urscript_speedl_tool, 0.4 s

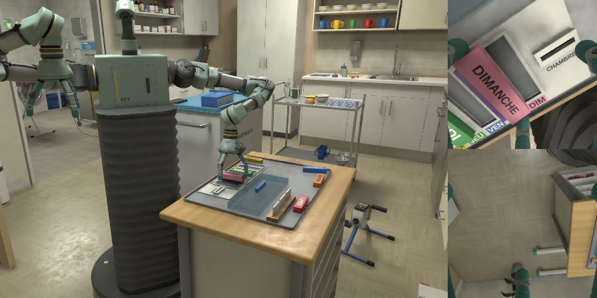R -488 192 967, 0 100 0, 93 0 37, 142, tips 0 -82 147, 71 41 147, -71 41 147. L 17 517 1240, -6 98 -20, -49 -20 -85, 117, tips 0 66 146, 58 -33 147, -58 -33 147. Base. Camera 584, 0 31 95, 100 0 0

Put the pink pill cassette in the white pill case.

speedl(in_tool([0.000, 0.000, 0.000, 0.00, 0.00, 0.00]), a=5) # right
rq_move(0) # right
set_thumb([0.000, 0.000, 0.000]) # right
set_index([0.000, 0.000, 0.000]) # right
set_middle([0.000, 0.000, 0.000]) # right
speedl(in_tool([-0.017, 0.040, 0.030, 0.07, -0.02, -0.08]), a=5) # left
rq_move(71) # left
set_thumb([0.000, 0.000, 0.000]) # left
set_index([-0.002, 0.000, -0.003]) # left
set_middle([0.003, 0.000, -0.003]) # left
set_base([0.000, 0.000, 0.000])
